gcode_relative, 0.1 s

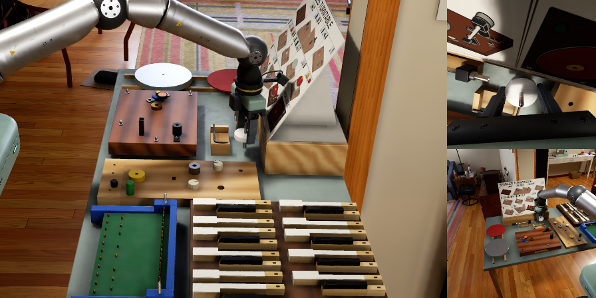R 693 230 821, 0 0 -100, 35 -94 0, 54. Base. Camera 542 -1275 1673, 5 86 -51, 100 -4 5

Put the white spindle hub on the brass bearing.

G91 G1 X-17.9 Y11.7 Z7.9 A0.0 B0.0 C0.7 S44.1
